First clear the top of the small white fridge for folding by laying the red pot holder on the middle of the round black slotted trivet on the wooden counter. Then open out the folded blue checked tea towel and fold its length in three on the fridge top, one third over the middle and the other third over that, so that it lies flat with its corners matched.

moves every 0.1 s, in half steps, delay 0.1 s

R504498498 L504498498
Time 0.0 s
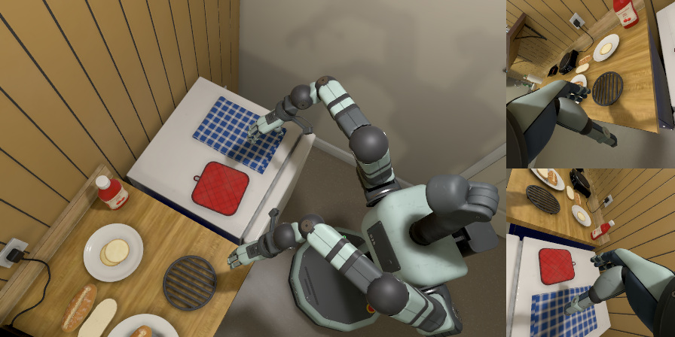C567 R529774395501600500404501473081t513490603i518589604m503590605r489590602e585705355 L513786302500600500596500528081t513510603i518411604m503411605r489410602e590721270

R485520497504492503500 L510504497502508504500t500498500i500501500m500501500r500502500
R454552495507478510500 L521514493504522512500t500493502i500504501m500502500r500505500
R434576495511470512500 L528522489507532517500t500499500i500501500r500502500
R428582493511468512500 L529524491507534517500t500498501i500503501m500504500r500503500
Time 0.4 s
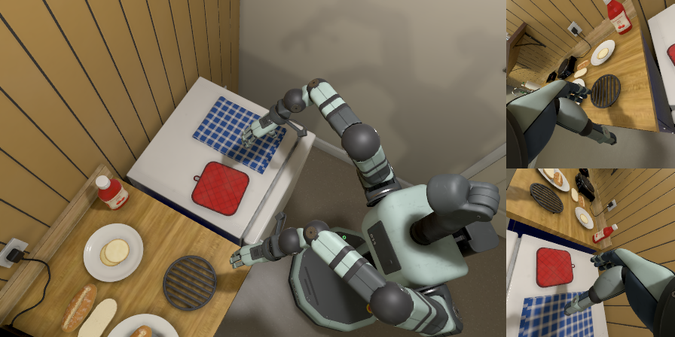C567 R522781395496600504407498463081t513490603i518589604m503590605r489590602e580706357 L515789301495600501598505518081t513507604i518413605m503412605r489413602e591720265

R431582494511468512500 L530524493507534517500t500497500i500504500m500505500r500504500
R432582496511468512500 L533524494509534516500i500504501m500501500
R433580498512468514500 L534524491509534516500t500487502i500507501m500502500r500505500
R431580494510466515500 L533524489507534517500t500499500i500501500m500502500r500501500
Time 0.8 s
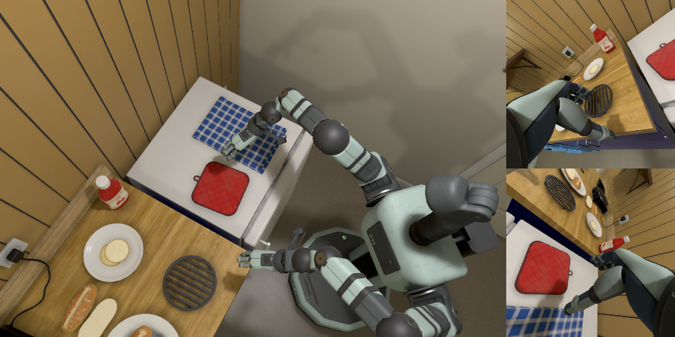C567 R506799395487599510419495442081t513490603i518589604m503590605r489590602e566716365 L521794300484598509598516493075t513503605i518417605m503415605r490417602e593719249

R431580494510468515500 L530524488507534517500t500498500i500503500m500505500r500504500
R431582494511468512500 L529524491507534517500t500500499i500502499m500505500r500504500
R431582494511468512500 L531524490507534517500i500503499m500505500r500505500
R432580496512468514500 L531524490506534515500t500497500i500504500m500505500r500504500
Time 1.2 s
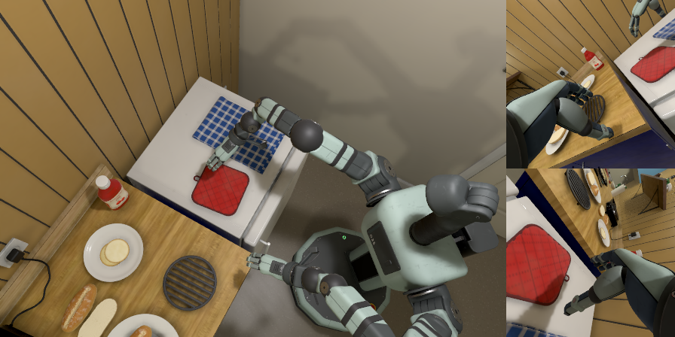C567 R490817394475596513437494423081t513490603i518589604m503590605r489590602e553731374 L527800299475595519591530470066t513499605i518422605m503420605r490421602e594723234

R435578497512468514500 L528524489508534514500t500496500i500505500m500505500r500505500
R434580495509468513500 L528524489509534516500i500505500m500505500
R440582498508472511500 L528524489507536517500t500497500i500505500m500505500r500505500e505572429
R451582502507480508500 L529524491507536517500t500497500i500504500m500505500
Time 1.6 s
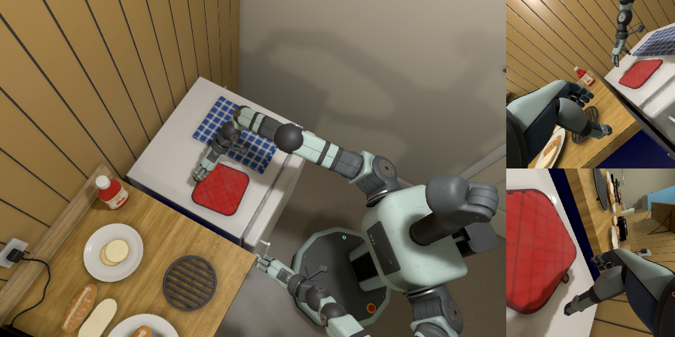C567 R474835393463592513457496410081t513490603i518589604m503590605r489590602e545752382 L532805298471591530577541451057t513496605i518427605m503426605r490427602e595734219

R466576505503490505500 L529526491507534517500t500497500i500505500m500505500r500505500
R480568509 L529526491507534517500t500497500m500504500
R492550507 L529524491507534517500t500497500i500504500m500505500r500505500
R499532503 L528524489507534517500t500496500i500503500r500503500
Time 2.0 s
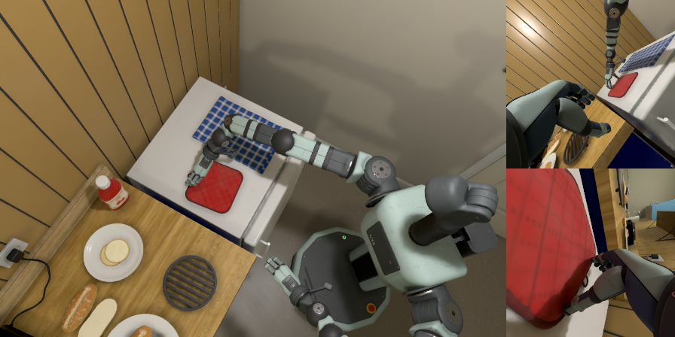C567 R467850395460591512464497407081t511488603i518589604m503590605r489590602e545776391 L538810297470585542556552436049t513493605i518432605m504431605r490432602e597747207

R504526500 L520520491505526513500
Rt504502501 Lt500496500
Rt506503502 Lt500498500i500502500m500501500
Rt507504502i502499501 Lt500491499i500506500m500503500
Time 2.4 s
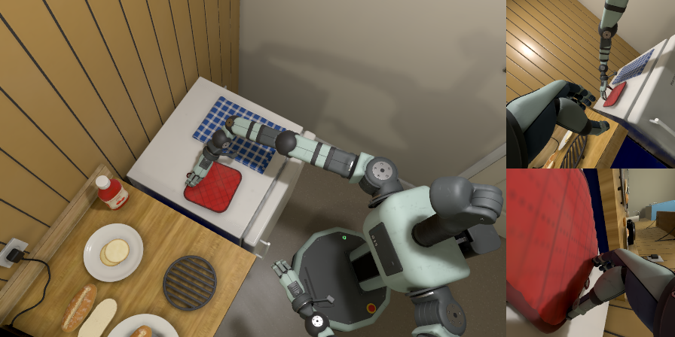C567 R466851395459590513463497407081t508487602i516590604m503590605r489590602e547783394 L542813295470582549542558430042t513489605i518435605m504434605r490434602e598754203

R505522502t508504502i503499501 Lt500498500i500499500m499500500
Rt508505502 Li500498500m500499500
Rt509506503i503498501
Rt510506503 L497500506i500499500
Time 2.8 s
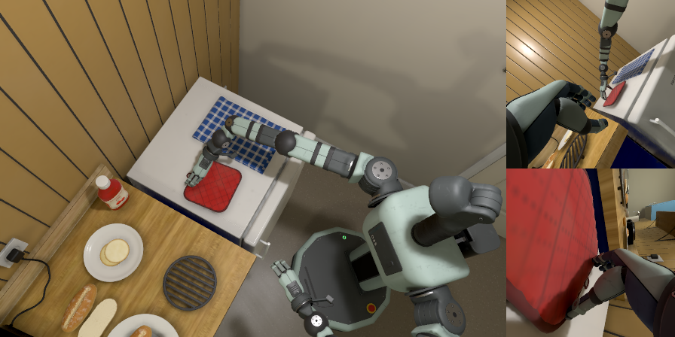C567 R466851395458590513463496407081t509487602i516590604m503590605r489590602e547783394 L542813295470582549542558430038t513486605i518435605m503435605r490434602e598754203

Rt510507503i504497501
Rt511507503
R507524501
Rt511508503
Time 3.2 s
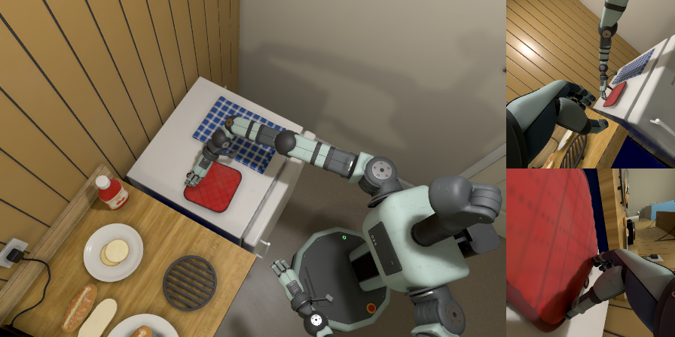C567 R466851395458590513463496407081t510487602i517591604m503590605r489590602e547782394 L541813296470582549542558430039t513486605i518435605m504434605r490434602e598754204

Rt511509503i503496502
R507520501t512509503 L496500502
R504500500t512510503
R498484501500500500500t512510503i503495502
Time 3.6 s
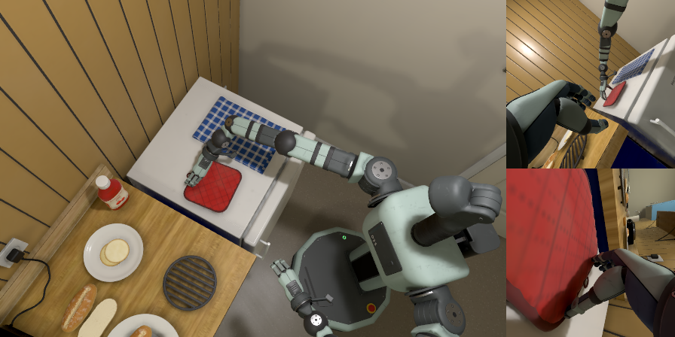C567 R466850395459590513463497407081t511487602i518590604m503590605r489590602e547782394 L541813296470582549543558430039t513486605i518435605m504434605r490434602e598754204

R484484504504502512500i501496501 L501500502500502500500
R474490507505504522500i498501500
R477500508508504523500t501504501i497503499
R483510507505504518500t496498500
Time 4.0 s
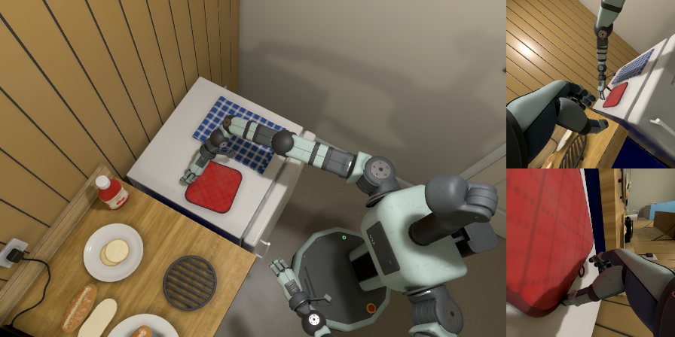C567 R461849397451585517462497408079t522496605i520587605m503590605r489590602e545778392 L541814296471582549542557430039t513486605i518435605m504434605r490434602e598754204

R493520504503502510500t492494499
R501524502t492493498
R504514498t494495498
Rt498498499
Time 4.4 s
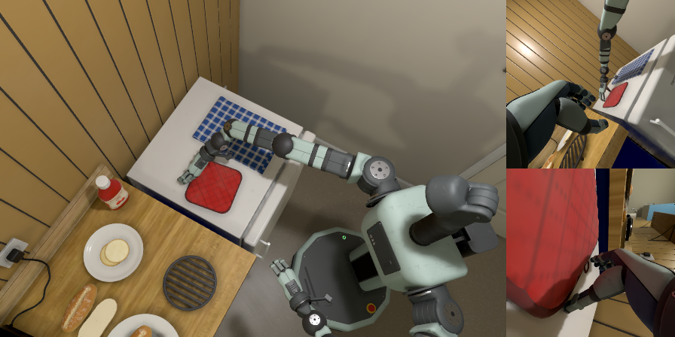C567 R458852398446582520461497408081t512490603i518589604m503590605r489590602e546783392 L541814296471582549542557430039t513486605i518435605m504434605r490434602e598754204

Rt501499500
hold
hold
R512496493t503500500
R522492490
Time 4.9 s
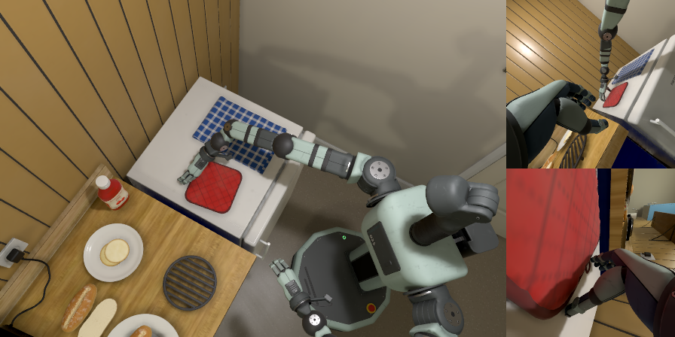C567 R458853398446582520461497408081t511489603i518589604m503590605r489590602e546784392 L541814296471582549542557430039t513486605i518435605m504434605r490434602e598754204

R539492483498500496500t504500500
R556492477499500494500 L504498498
R564494475498500492500
R566494475497500490500e490458465
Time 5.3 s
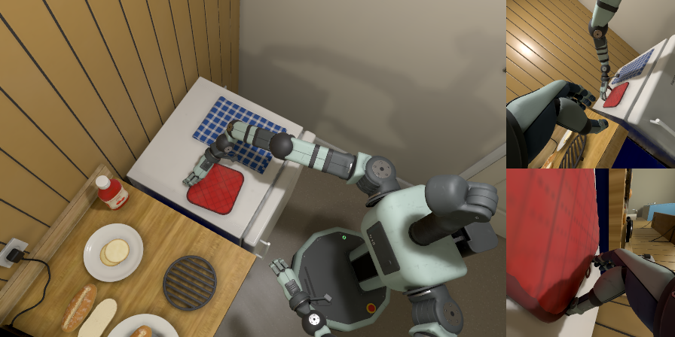C567 R466852395448583519461497408081t513489603i518589604m503590605r489590602e543772386 L541814296471582549542557430039t513486605i518435605m504434605r490434602e598754204

R566498475495498491500t499500500e494470467
R564498475496498493500
R563498477498500492500
R565498476497500490500
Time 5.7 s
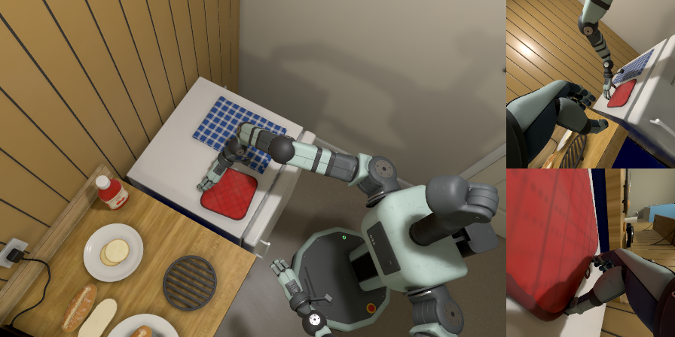C567 R479852390452586516462496408081t513489603i517589604m503590605r489590602e542764379 L541814296471582549542557430039t513486605i518435605m504434605r490434602e598754204

R565498476497500490500
R565498476497500490500 L504504503
R565498476498500492500e502478487 L512528518506500503500
R562498476498498492500e505474497 L519552535510500506500
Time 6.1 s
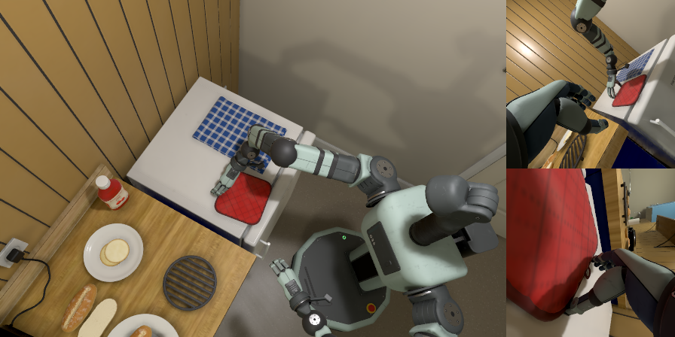C567 R493852385458590515461497408081t513489603i517589604m503590605r489590602e542758374 L541814296471582549542557430039t513486605i518435605m504434605r490434602e597754204

R562500476497498490500e505476497 L523562542511498508500
R563500477497500490500e508474507 L523564542511498508500
R565498476497500490500e510474510 L523564542513500507500
R559490479496500493500 L523562542513500507500
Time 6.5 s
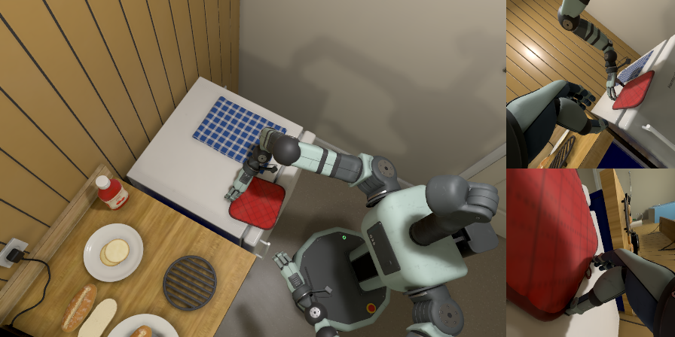C567 R506852380464592513461498408081t513489603i517589604m503590605r489590602e543752374 L545826305467577555540564434039t513486605i518435605m504434605r490434602e591769207

R531458490 L523562542513500507500
R500428504499500498500 L522562540511500508500
R492424514498504496500 L522564540511500508500
R494436522497510495500 L523564542513498507500
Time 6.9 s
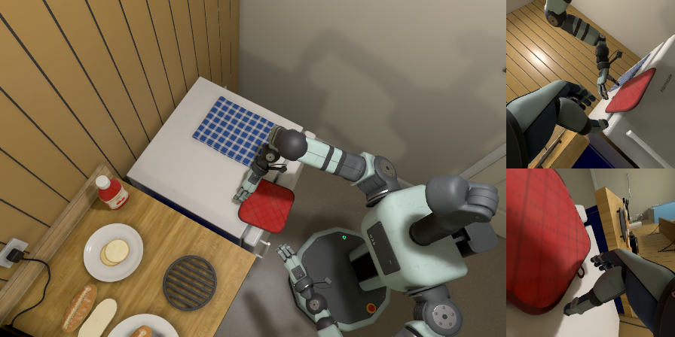C567 R513844378467594511461497408081t513489603i518589604m503590605r489590602e546743373 L549840314463570562536572440039t513486605i518435605m504434605r490434602e586788214

R498456530494520494500 L524564544513500507500
R500474538492528493500 L521556539510500506500
R503482544491532491500 L512534523
R503484544491532491500
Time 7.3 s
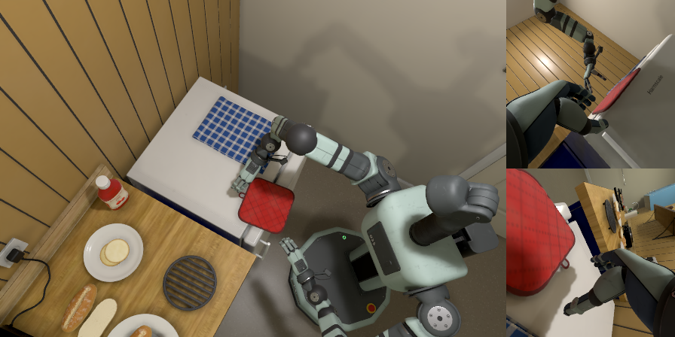C567 R512834384473596511449496414081t513489603i518589604m503590605r489590602e550735374 L553853324460563567532578446039t513486605i518435605m504434605r490434602e587806224

R505484543491532491500 L502500499501500502500
R507486542491532491500
R506486545492532489500 L504498498
R505486543492532489500
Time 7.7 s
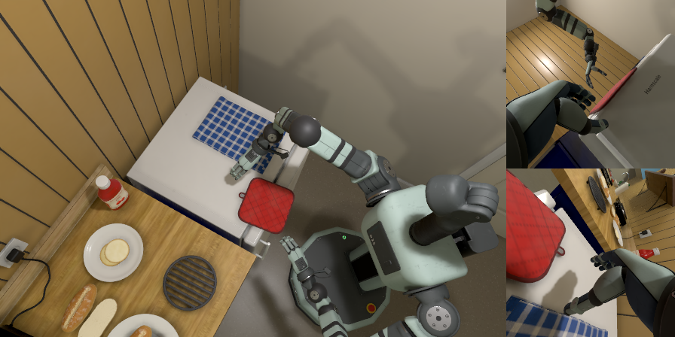C567 R513832394482598510429494429081t513489603i518589604m503590605r489590602e553733379 L554855325459561568531579447039t513486605i518435605m504434605r490434602e587808225

R503484544491532491500
R506484545491532491500
R506484545491532491500
R503484544491532491500
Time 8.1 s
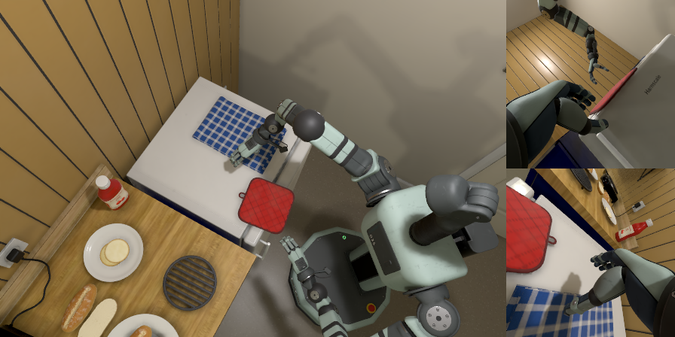C567 R514829403492599506414496449081t513489603i518589604m503590605r489590602e555731382 L554854325459561568531579447039t513486605i518435605m504434605r490434602e587807225

R505486543491532491500
R506486540493530492500
R505492522
R503496505499506498500
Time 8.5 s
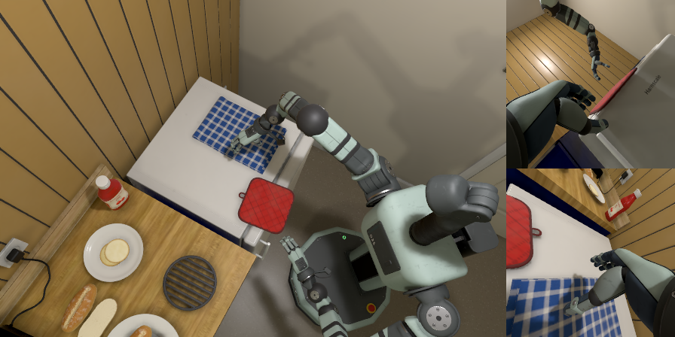C567 R515826413499600500404499470081t513489603i518589604m503590605r489590602e558729385 L554854325459562568531579447039t513486605i518435605m504434605r490434602e587807225

hold
hold
hold
hold
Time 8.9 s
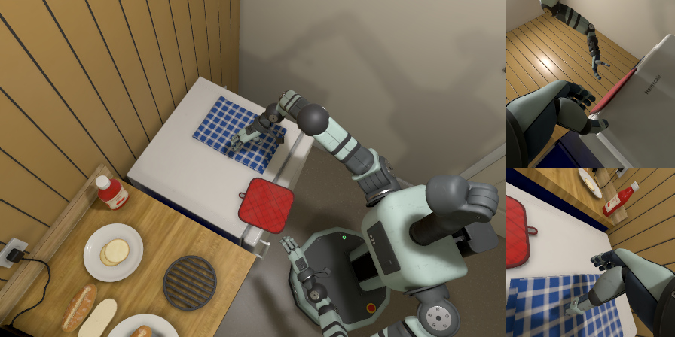C567 R515826413500600500404500473081t513489603i518589604m503590605r489590602e558729385 L554854325459562568531579447039t513486605i518435605m504434605r490434602e587807225

L504498498
R505496497 L506498494
hold
hold
hold
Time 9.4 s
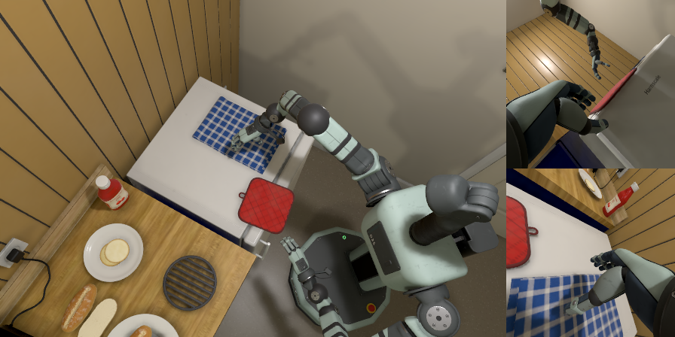C567 R515826413500600500404500473081t513489603i518589604m503590605r489590602e558729385 L554854324459561568531579447039t513486605i518435605m504434605r490434602e587807224

L502500504
L491500521e499510514
Re494506497 L480500538
L475500546
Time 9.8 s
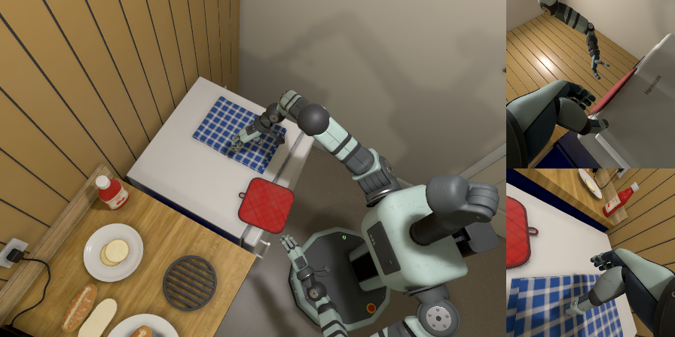C567 R515826413500600500404500473081t513489603i518589604m503590605r489590602e558729385 L553855327459561568531579447039t513486605i518435605m504434605r490434602e587808226

L476500547
L476498547
L477498542
L488498525
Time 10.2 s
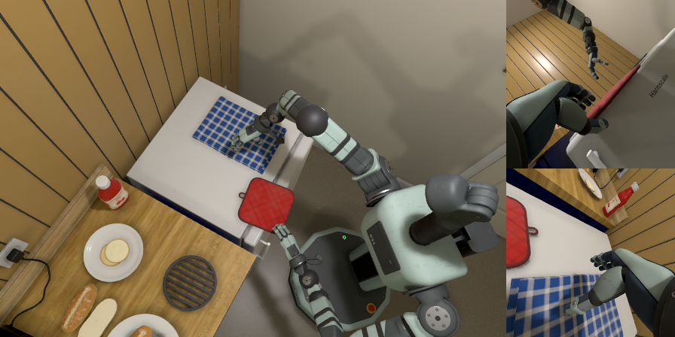C567 R515826413500600500404500473081t513489603i518589604m503590605r489590602e557729385 L547855338460561568531579447039t513486605i518435605m504434605r490434602e584810234

L498498508
hold
Lt500498500i500502500m500502500r500502500
Lt500495500i500505500m500505500r500505500
hold
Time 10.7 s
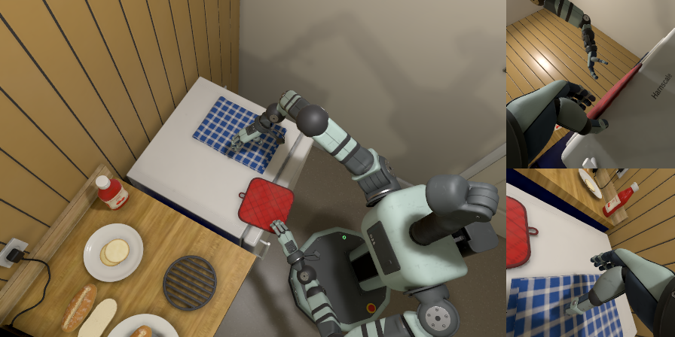C567 R515826413500600500404500473081t513489603i518589604m503590605r489590602e557729385 L545855340459561568531579447039t513486605i518435605m504434605r490434602e583811238

Lt500495500i500505500m500505500r500505500
Lt500495500i500505500m500505500r500505500
Lt500495500i500505500m500505500r500505500
Lt500495500i500505500m500505500r500505500
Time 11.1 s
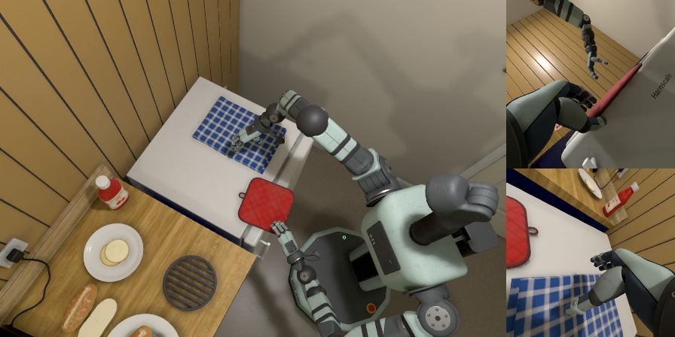C567 R515826413500600500404500473081t513489603i518589604m503590605r489590602e557729385 L545855340459562568531579447027t513481605i518441605m504440605r490440602e583811238

Lt500495500i500505500m500505500r500505500
Lt500495500i500505500m500505500r500505500
Lt500494500i500505500m500505500r500505500
Lt500494500i500505500m500505500r500505500
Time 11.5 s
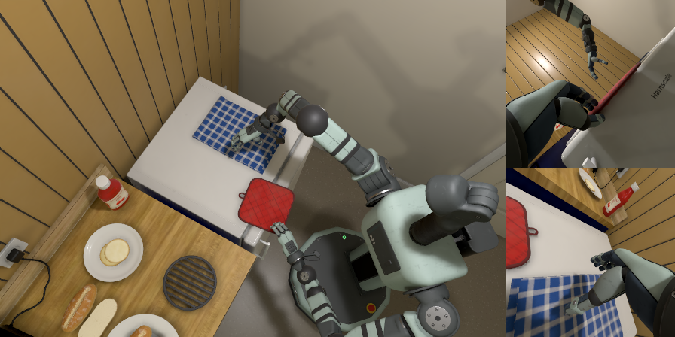C567 R515826413500600500404500473081t513489603i518589604m503590605r489590602e557729385 L545855340459561568531579447016t513475605i517447605m504447605r490446602e583811238

Lt500498500i500505500m500505500r500505500
Lt500494498i500502499m500502499r500505500
Lt501486495i500506498m500504498
Lt502478491i499509496m500506497
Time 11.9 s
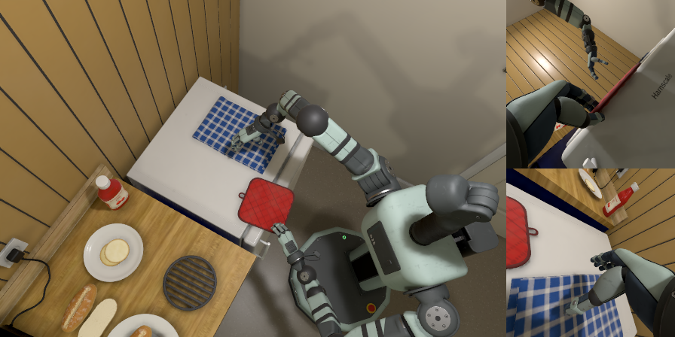C567 R515826413500600500404500473081t513489603i518589604m503590605r489590602e557729385 L545855340459561568531579447012t513474605i518450606m504449606r490452602e583811238

Lt502478491i499511496m500507497r500504498
Lm500508496r500505498
Li500511496
Lr501505498
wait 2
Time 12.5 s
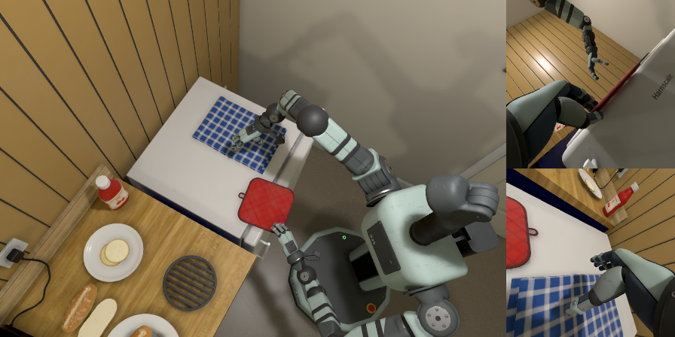C567 R515826413500600500404500473081t513489603i518589604m503590605r489590602e557729385 L545854340459561568530579448009t513471604i518451605m503449605r489452603e583811238

L504478498
L503450496499498498500
L501430493500496500500
L499418489503492501500
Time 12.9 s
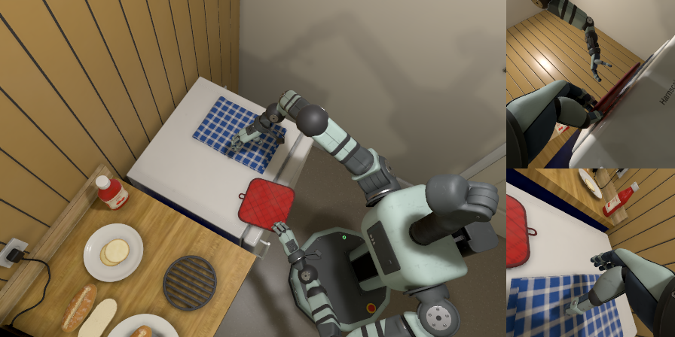C567 R515826413500600500404500473081t513489603i518589604m503590605r489590602e557729385 L545848339458561568531579448006t513470604i518451605m503451604r490454602e582808236

L495402482506486503500e494462469
L492392477507482505500t501483493i499513495m501504498e499464469
L492388473508480507500e498462471
L492386473508480507500t500486494i499515493m501505498e497462477
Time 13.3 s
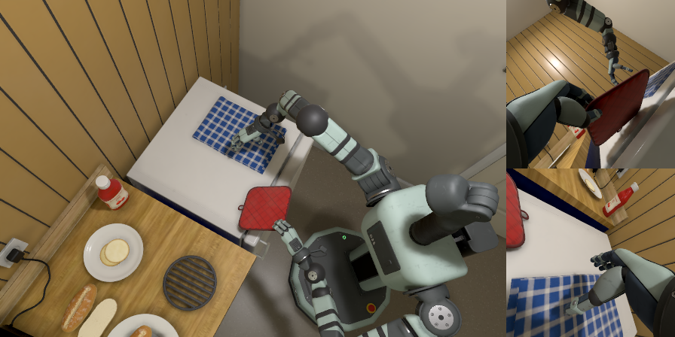C567 R515826413500600500404500473081t513489603i518589604m503590605r489590602e557729385 L543827336450557565535582454003t514466603i518450606m503451604r490454602e580799230

L490388473508478507500
L490386473509478509500
L491388475509480509500
L492396477508480507500
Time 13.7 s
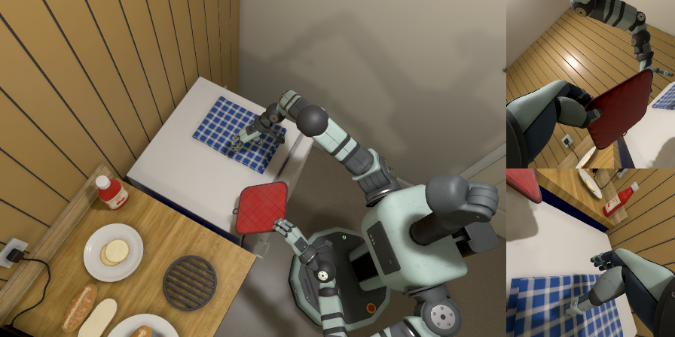C567 R515826413500600500404500473081t513489603i518589604m503590605r489590602e557729385 L540803330437550559536586465003t514466603i517450605m504451605r490454602e579791226

L496434484t499487495r500504498
hold
L503496496501498502500
hold
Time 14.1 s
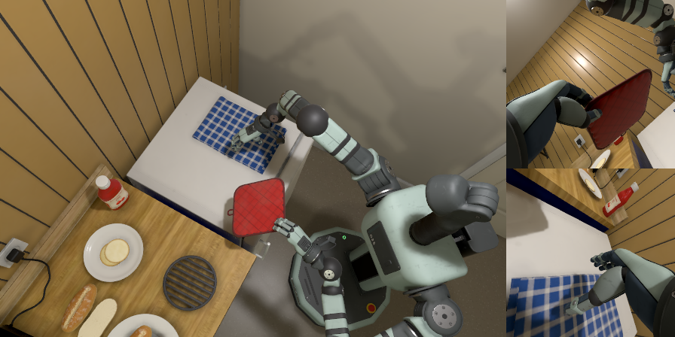C567 R515826413500600500404500473081t513489603i518589604m503590605r489590602e557729385 L538791327432548556537588470003t514467603i517450605m504452605r489455601e578785225

hold
L468502470501494502500e511494478
L434506440501488502500e521482459
L420506423500484500500e524476455
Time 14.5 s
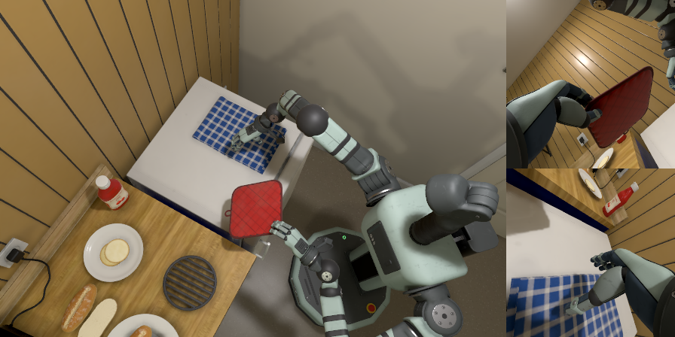C567 R515826413500600500404500473081t513489603i518589604m503590605r489590602e557729385 L533792323429547553537588472003t514467603i517450605m504452605r489455601e579785224

L421504422500484500500e519478464
L421504425500484500500e520484469
R503498501 L420504428500486500500t498486495
L420504428500484500500
